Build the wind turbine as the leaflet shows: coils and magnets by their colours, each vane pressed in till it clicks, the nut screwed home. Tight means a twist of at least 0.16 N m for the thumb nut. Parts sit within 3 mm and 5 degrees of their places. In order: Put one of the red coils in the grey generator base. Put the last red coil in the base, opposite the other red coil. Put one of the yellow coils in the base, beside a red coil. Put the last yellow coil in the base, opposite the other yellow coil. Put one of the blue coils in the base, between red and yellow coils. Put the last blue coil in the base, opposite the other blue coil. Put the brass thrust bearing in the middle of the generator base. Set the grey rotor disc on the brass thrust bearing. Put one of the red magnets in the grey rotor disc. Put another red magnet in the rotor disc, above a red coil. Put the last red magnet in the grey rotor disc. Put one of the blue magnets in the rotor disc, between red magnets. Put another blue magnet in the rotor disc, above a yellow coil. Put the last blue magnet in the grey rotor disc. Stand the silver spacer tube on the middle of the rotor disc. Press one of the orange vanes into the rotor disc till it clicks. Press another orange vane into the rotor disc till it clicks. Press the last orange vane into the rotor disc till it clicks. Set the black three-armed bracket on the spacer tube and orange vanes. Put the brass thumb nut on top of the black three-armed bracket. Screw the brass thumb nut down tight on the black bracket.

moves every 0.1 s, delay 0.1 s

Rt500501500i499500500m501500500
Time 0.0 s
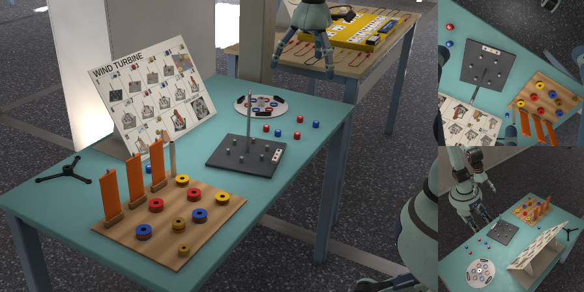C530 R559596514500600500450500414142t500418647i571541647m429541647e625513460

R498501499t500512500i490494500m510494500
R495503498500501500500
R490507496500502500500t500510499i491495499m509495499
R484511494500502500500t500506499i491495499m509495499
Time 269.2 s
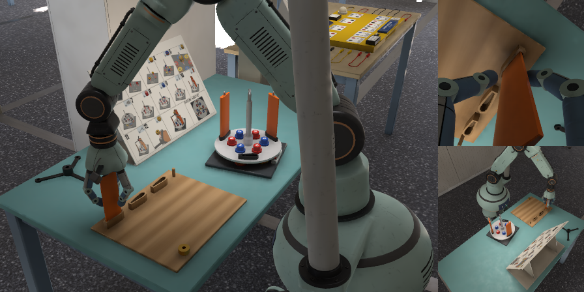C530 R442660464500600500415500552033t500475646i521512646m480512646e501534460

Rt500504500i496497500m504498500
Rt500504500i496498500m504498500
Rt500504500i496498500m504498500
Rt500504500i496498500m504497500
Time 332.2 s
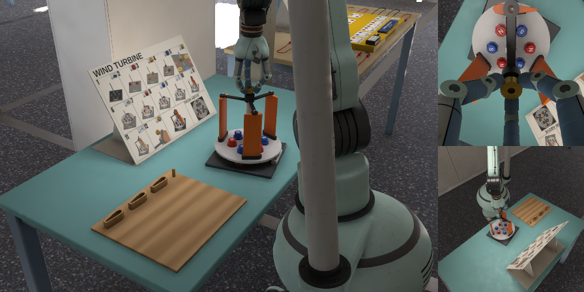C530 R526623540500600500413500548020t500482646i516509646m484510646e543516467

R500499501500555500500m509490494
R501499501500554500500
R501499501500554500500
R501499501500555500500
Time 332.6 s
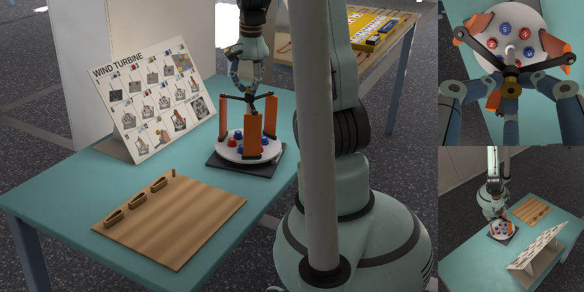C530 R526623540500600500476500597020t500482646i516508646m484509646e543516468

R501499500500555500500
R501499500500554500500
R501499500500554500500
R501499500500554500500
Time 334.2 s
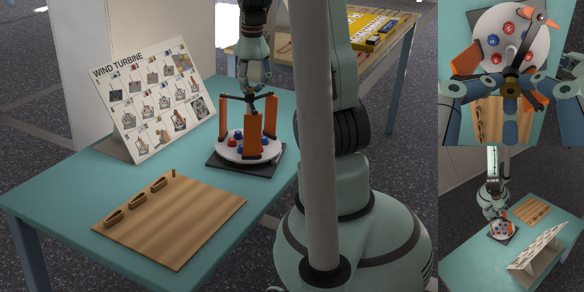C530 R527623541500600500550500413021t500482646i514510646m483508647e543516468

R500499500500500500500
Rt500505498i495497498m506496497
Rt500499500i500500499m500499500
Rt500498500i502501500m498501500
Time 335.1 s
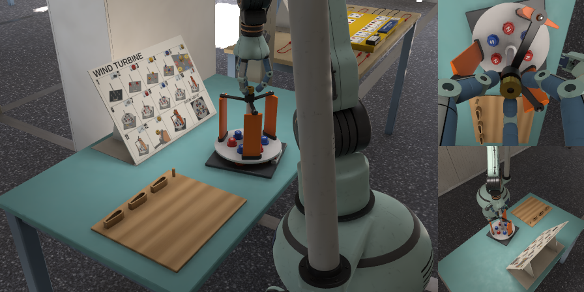C530 R526623541500600500550500413032t500476647i520512646m478511647e543516468

hold
Ri501500501
R500501500500494500500
R499501500500483500500
R499500500500469500500i500499500
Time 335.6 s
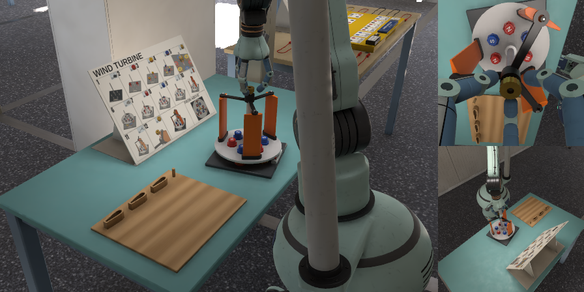C530 R526623541500600500556500417034t500475647i522513647m478512647e543516468

R500500500500455500500
R501500500500448500500
R500500500500446500500
R500500500500446500500
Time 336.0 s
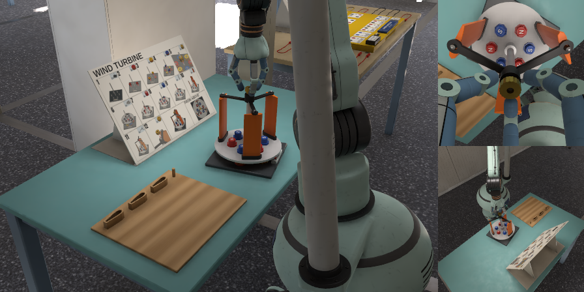C530 R526623540500600500596500471034t500475647i522512647m478512647e543516468

R500500500500445501500
R500500500500445501500
R500500500500446500500
R500500500500446500500
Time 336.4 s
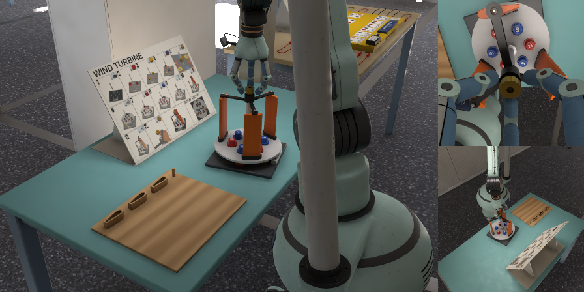C530 R526623540500600500586500550034t500475647i522512647m478512647e543516468

R500500500500446500500
R500500500500446500500
R500500500500446500500
R500500500500446500500
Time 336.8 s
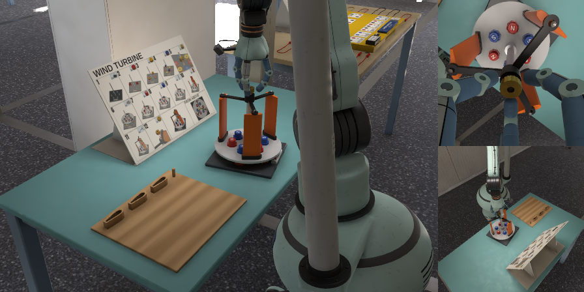C530 R526623540500600500521500598034t500475647i522512647m478512647e543516468

R500500500500446500500
R500500500500446500500
R500500500500445500500
R500500501500445500500
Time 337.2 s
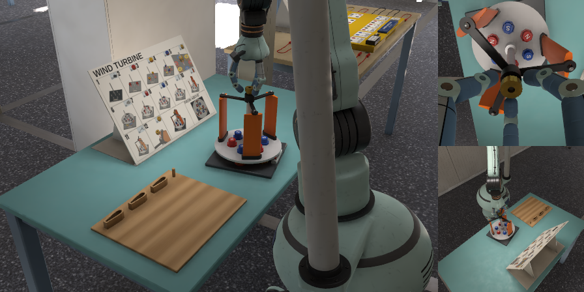C530 R527623540500600500443500582034t500475647i522512647m478512647e543516468

R500500501500446500500
R500500500500446500500
R500500500500445500500
R500500500500446499500
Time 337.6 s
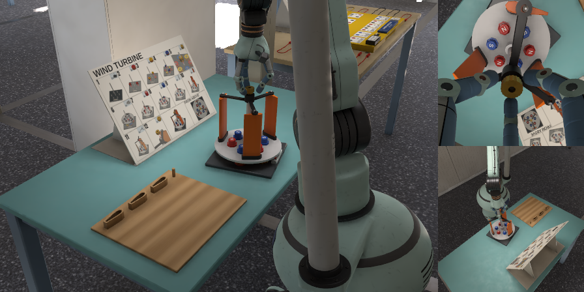C530 R526623541500600500401500514034t500475647i522512647m478512647e543516468

R500500500500445499500
R500500499500445500500
R500500499500445500500
R500500500500446500500
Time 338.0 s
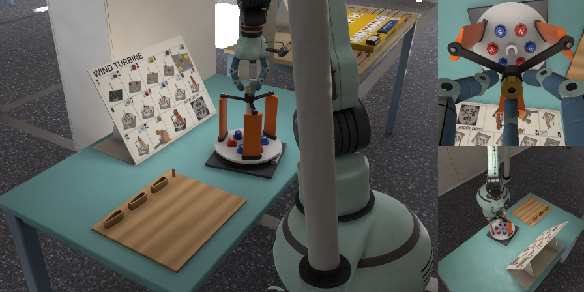C530 R526623541500600500423500436034t500475647i522512647m478512647e543516468

R500500500500446500500
R500500500500452500500
R500500500500463500500
R500500500500476500500
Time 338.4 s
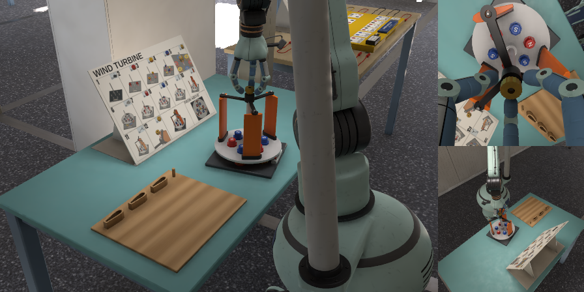C530 R526623540500600500487500401034t500475647i522512647m478512647e543516468

R500500500500490500500
hold
hold
Rt500505500i494497500m505497500
hold
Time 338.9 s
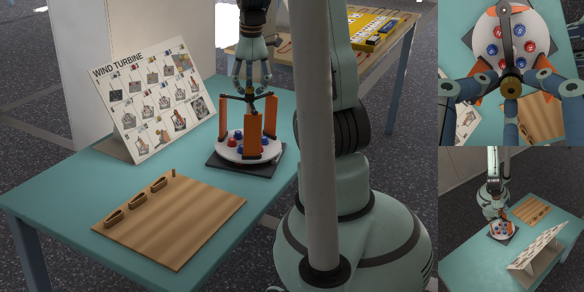C530 R526623540500600500502500400034t500475647i522512647m478512647e543516468

Rt500506500i494497500m505497500
Rt500505500i494497500m505497500
Rt500506500i499499499m501499499
Rt500503498i495497497m505497497
Rt500506496i490494494m510495495
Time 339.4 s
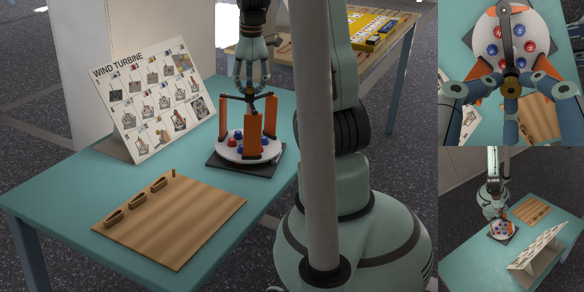C530 R526623541500600500501500400023t500482648i517510648m483510647e543516468

R500500500t500508495i486492493m513493493
R500499500500506500500i487493494m512493494
R500499501500517500500
R500499501500531500500
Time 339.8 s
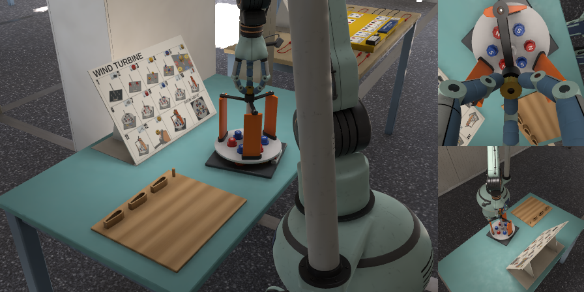C530 R526623540500600500494500400021t500482646i516509647m484509646e543516468

R500499500500544500500
R500499500501552500500
R500499500501554500500
R500499501500554500500
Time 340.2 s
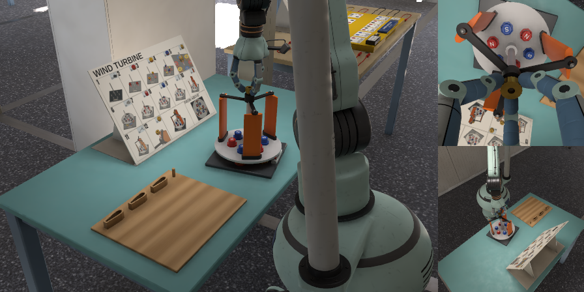C530 R526623540500600500433500426021t500482646i516509647m484509646e543516468

R500499501500555500500
R500499501500554500500
R500499500500554500500
R500499500500555500500
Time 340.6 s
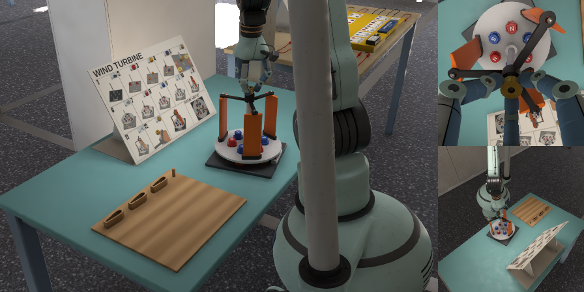C530 R526623541500600500400500498020t500482646i516509647m485510646e543516468

R500499500500555500500
R501499500500554500500
R501499500500554500500
R500499500500555500500m509493495
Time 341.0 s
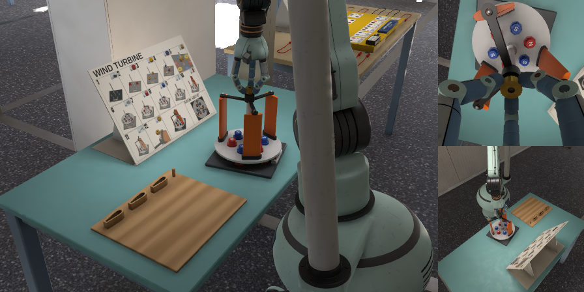C530 R526623540500600500431500572021t500482646i516509647m485509646e543516468

R500499500500555500500
R500499501500555500500
R500499501500554500500
R501499500500555500500
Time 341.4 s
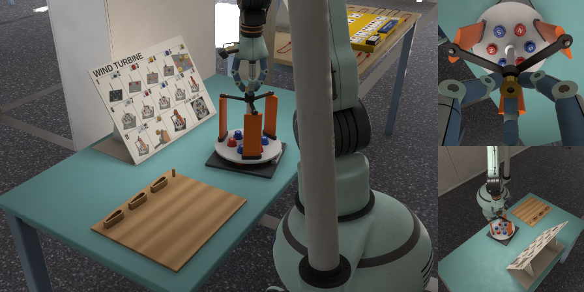C530 R526623541500600500506500600021t500481646i516508647m484509646e543516468

R501499500500555500500
R500499500500555500500
R500499500500555500500
R500499500500554500500
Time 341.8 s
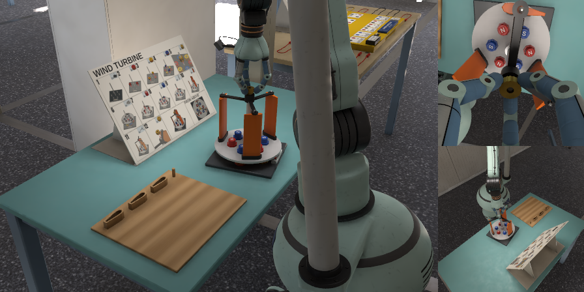C530 R526623540500600500578501562021t500481646i516509647m484508646e543516468

R500499500500554499500
R500499500500554499500
R500499500500555500500
R500499500501554500500
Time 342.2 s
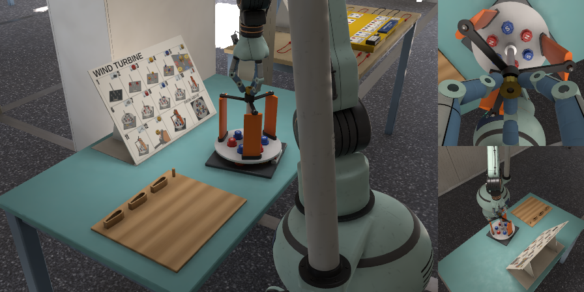C530 R526623540500600500599500486021t500481646i515509647m484509646e543516468

R500499500500554500500
R500499501500548500500
R500499501500537500500
R500499500500524500500
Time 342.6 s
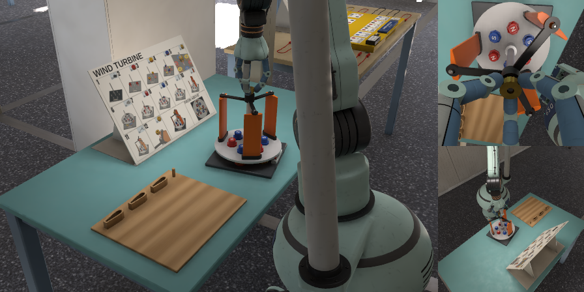C530 R526623540500600500562500422021t500482646i515509647m484509647e543516468

hold
R500499500500502500500
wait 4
R500498501
Ri488492494
hold
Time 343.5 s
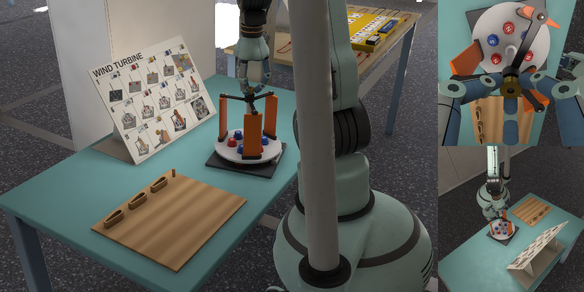C530 R526623540500600500550500413021t500482646i515509647m484509647e543516468

hold
Rt500504499i494496497m506497498
Rt500501500i499500500m501500500
R500498500t500498500i502501500m498501500
Rt500496499i503502499m497502499
Rt500494500i506503499m496502499
Rt500496500
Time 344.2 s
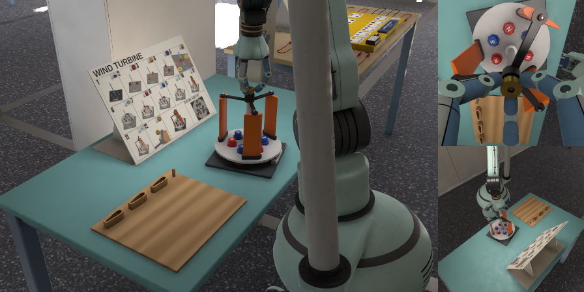C530 R526623541500600500550500413026t500479646i517510647m481511647e543516468

hold
Ri501500500
hold
R500501500
R500501500500494500500
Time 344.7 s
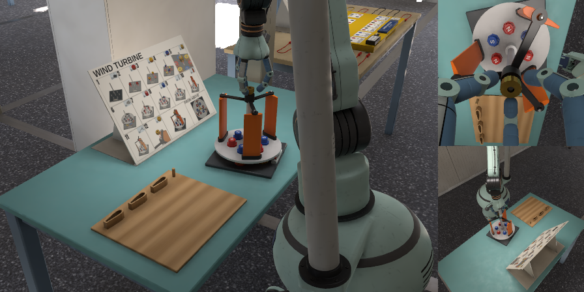C530 R526623541500600500550500413034t500475646i522513647m478512647e543516468

R500501500500483500500
R500500500500469500500
R500500500500456500500
R500500500500448500500
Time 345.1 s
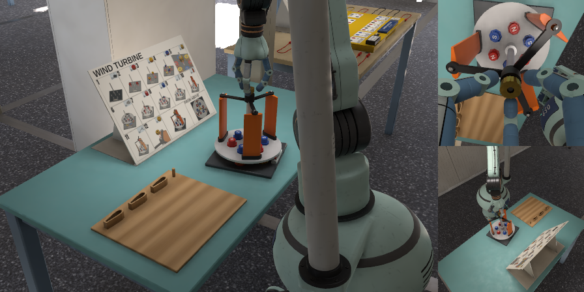C530 R526623541500600500577500436034t500475646i522513647m478512647e543516468

R500500500500446500500
R500500500500446500500
R500500500500445500500
R500500500500446500500
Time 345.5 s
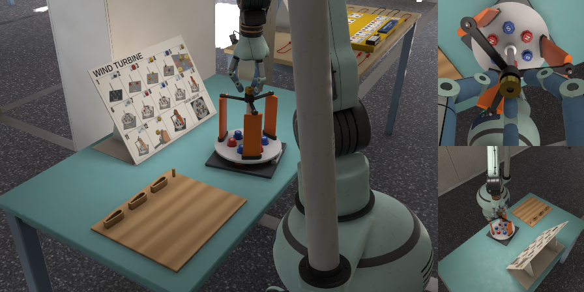C530 R526623540500600500599500512034t500475646i522513647m478512647e543516468

R500500500500446500500
R500500500500445500500
R500500501500445500500
R500500501500447500500
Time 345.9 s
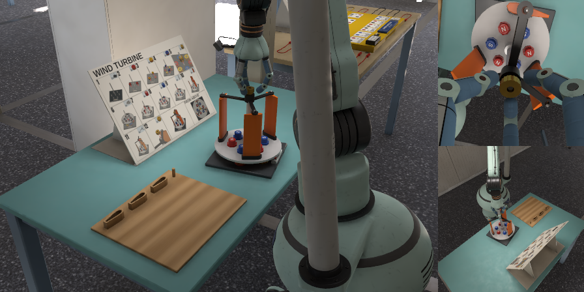C530 R526623540500600500558500581034t500475646i522513647m478512647e543516468

R500500500500447500500
R500500499499446500500
R500500500499445500500
R500500501500445500500
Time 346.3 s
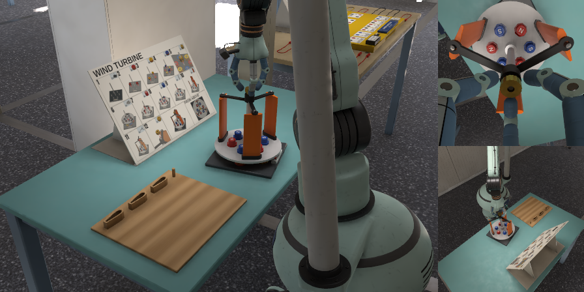C530 R526623540500600500480500598034t500475646i522513647m478512647e543516468

R500500500500446500500
R500500499500446500500
R500500500500446500500
R500500500500446500500
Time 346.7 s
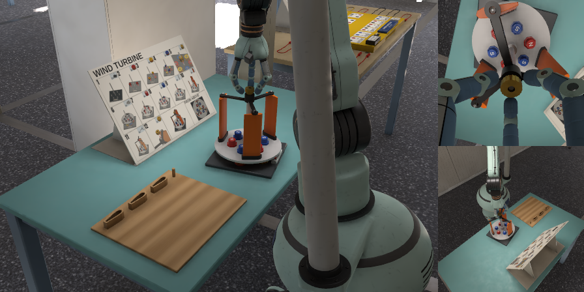C530 R526623541500600500415500552034t500475646i522513647m478512647e543516468

R500500500500446500500
R500500500500445500500
R500500500500446500500
R500500500500446500500
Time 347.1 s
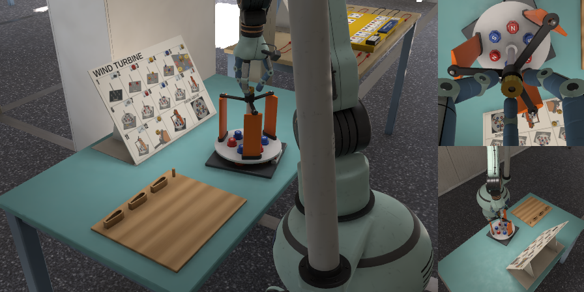C530 R526623541500600500404500473034t500475646i522513647m478512647e543516468

R500500500500446500500
R500500500500446500500
R500500500500446500500
R500500500500452500500
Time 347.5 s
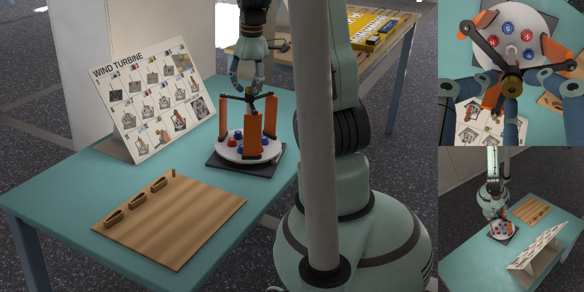C530 R526623541500600500454500411034t500475646i522513647m478512647e543516468

R500500500500462500500
R500500500501476500500
R500500500501490500500
hold
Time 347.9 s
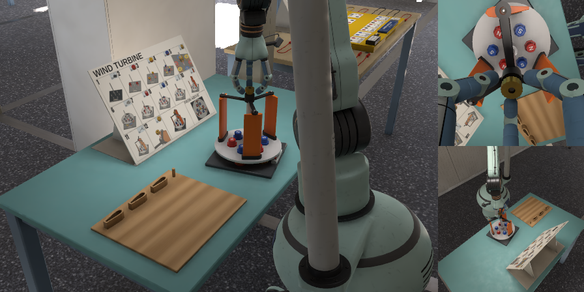C530 R526623541500600500501500400034t500475646i522513647m478512647e543516468

hold
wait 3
R500501500
hold
hold
